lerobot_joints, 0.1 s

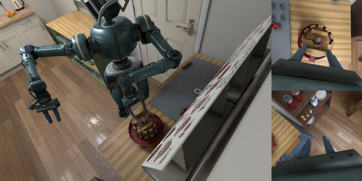R joints 41 105 -47 120 81 -54 32, 407 -469 1059, 49 -6 -87, -13 -99 0, 40. L joints 81 11 -83 92 58 -98 93, 508 5 1020, 38 11 -92, 29 -96 0, 69. Torso joints 456. Base. Camera 924 -15 1701, -64 5 -76, 26 95 -16
{"right_j1.pos": 41.2, "right_j2.pos": 104.7, "right_j3.pos": -47.4, "right_j4.pos": 119.6, "right_j5.pos": 81.5, "right_j6.pos": -53.8, "right_j7.pos": 32.5, "right_grip.pos": 36, "left_j1.pos": 80.7, "left_j2.pos": 11.5, "left_j3.pos": -82.6, "left_j4.pos": 91.7, "left_j5.pos": 57.7, "left_j6.pos": -97.6, "left_j7.pos": 93.1, "left_grip.pos": 63, "t1.pos": 456.4, "forward.pos": 0.0, "left.pos": 0.0, "turn_left.pos": 0.0}

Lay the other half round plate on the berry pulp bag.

{"right_j1.pos": 41.2, "right_j2.pos": 104.7, "right_j3.pos": -47.4, "right_j4.pos": 119.6, "right_j5.pos": 81.5, "right_j6.pos": -53.8, "right_j7.pos": 32.5, "right_grip.pos": 36, "left_j1.pos": 80.6, "left_j2.pos": 11.7, "left_j3.pos": -82.6, "left_j4.pos": 91.2, "left_j5.pos": 57.5, "left_j6.pos": -97.2, "left_j7.pos": 92.5, "left_grip.pos": 54, "t1.pos": 456.4, "forward.pos": -0.1, "left.pos": 0.2, "turn_left.pos": 0.0}
